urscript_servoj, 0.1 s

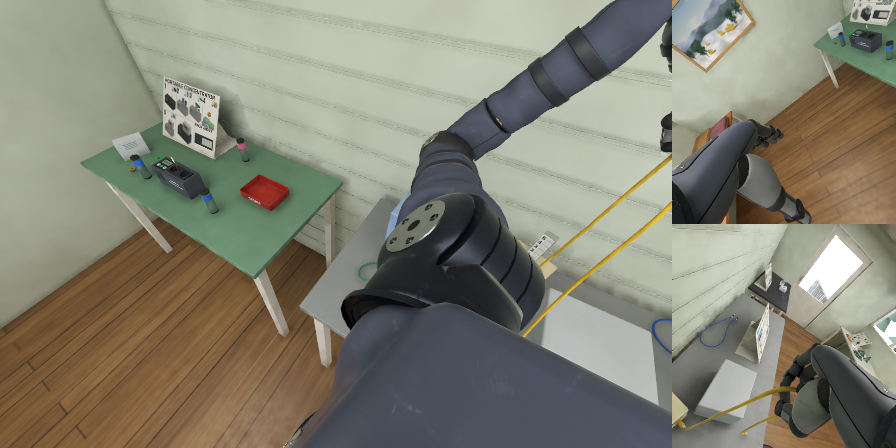R joints 35 65 88 109 -94 -103 13, -158 -586 616, -13 -2 -99, -98 17 12, 0, tips 17 41 107, 19 50 108, 7 45 63, -11 43 56, -22 42 51. L joints 71 52 -36 134 69 -113 62, 430 218 576, 0 0 -100, -100 0 0, 96, tips 15 12 123, 21 -106 124, 4 -106 125, -13 -107 122, -28 -104 102. Torso joints 940. Base. Head -58 50. Camera 91 -66 847, 34 -54 -77, -85 -53 0
servoj([0.6163, 1.1323, 1.5401, 1.9067, -1.6456, -1.7980, 0.2349]) # right
rq_move(255) # right
set_thumb([0.017, 0.041, 0.107]) # right
set_index([0.019, 0.050, 0.108]) # right
set_middle([0.007, 0.045, 0.063]) # right
set_ring([-0.011, 0.043, 0.056]) # right
set_little([-0.022, 0.042, 0.051]) # right
servoj([1.2380, 0.9114, -0.6352, 2.3406, 1.2112, -1.9792, 1.0839]) # left
rq_move(0) # left
set_thumb([0.015, 0.012, 0.123]) # left
set_index([0.021, -0.106, 0.124]) # left
set_middle([0.004, -0.106, 0.125]) # left
set_ring([-0.013, -0.107, 0.122]) # left
set_little([-0.028, -0.104, 0.102]) # left
set_torso([0.940])
set_base([0.000, 0.000, 0.0000])
set_head([-1.0110, 0.8718])

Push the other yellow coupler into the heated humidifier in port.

servoj([0.6163, 1.1348, 1.5373, 1.9090, -1.6460, -1.8007, 0.2314]) # right
set_thumb([0.019, 0.051, 0.101]) # right
set_index([0.021, 0.042, 0.102]) # right
set_ring([-0.010, 0.043, 0.056]) # right
set_little([-0.021, 0.041, 0.051]) # right
servoj([1.2355, 0.9144, -0.6336, 2.3403, 1.2113, -1.9764, 1.0816]) # left
set_head([-1.0085, 0.8712])
